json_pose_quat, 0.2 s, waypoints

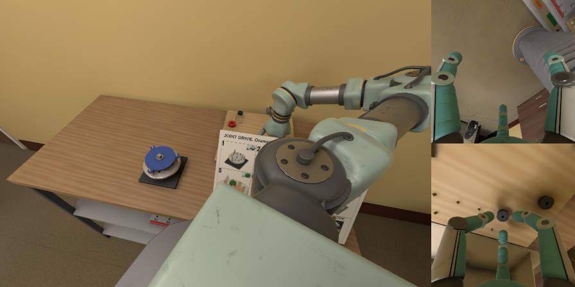R 132 -601 65, -1 0 -100, -98 -20 0, 37, tips 0 -26 146, 23 13 146, -22 13 146. L 346 291 384, 0 0 -100, 0 -100 0, 142, tips 0 82 147, 71 -41 147, -71 -41 147. Base. Head -58 48. Camera 65 -69 628, 35 -57 -74, -85 -53 0
{"right": {"position": [0.132, -0.601, 0.065], "rotation": [0.000, 0.776, -0.631, -0.004], "gripper": 0.037, "thumb": [0.000, -0.026, 0.146], "index": [0.023, 0.013, 0.146], "middle": [-0.022, 0.013, 0.146]}, "left": {"position": [0.346, 0.291, 0.384], "rotation": [0.000, 1.000, 0.000, -0.001], "gripper": 0.142, "thumb": [0.000, 0.082, 0.147], "index": [0.071, -0.041, 0.147], "middle": [-0.071, -0.041, 0.147]}, "base": [0.000, 0.000, 0.000], "head": [-1.015, 0.837]}

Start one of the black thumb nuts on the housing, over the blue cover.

{"right": {"position": [0.131, -0.601, 0.062], "rotation": [0.001, 0.775, -0.631, -0.002], "thumb": [0.000, -0.027, 0.146], "middle": [-0.023, 0.013, 0.146]}, "left": {"rotation": [0.001, 1.000, 0.000, 0.000]}, "head": [-1.013, 0.837]}
